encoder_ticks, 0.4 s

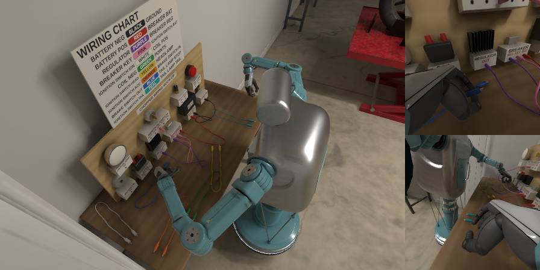R joints 45 74 -31 84 -57 114 121, 327 -427 919, -57 5 -82, 9 100 0, 10, tips 18 29 107, 18 65 108, 7 43 74. L joints 62 71 -67 108 76 -31 47, 534 260 855, 1 -57 -82, -100 -1 0, 2, tips 18 -34 107, 19 -57 108, 6 -45 64. Torso joints 234. Base. Camera 15 678 1927, 35 -52 -78, -87 -49 -6
2556,2891,1697,3008,1394,3344,3423,10,18,29,107,18,65,108,7,43,74,2749,2858,1287,3273,2911,1698,2581,2,18,-34,107,19,-57,108,6,-45,64,234,0,0,2048

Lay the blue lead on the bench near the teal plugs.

2557,2891,1697,3008,1394,3344,3423,10,18,29,107,18,65,108,7,44,73,2806,2954,1341,3317,3045,1583,2552,0,18,-37,105,20,-54,107,6,-45,64,234,0,0,2048
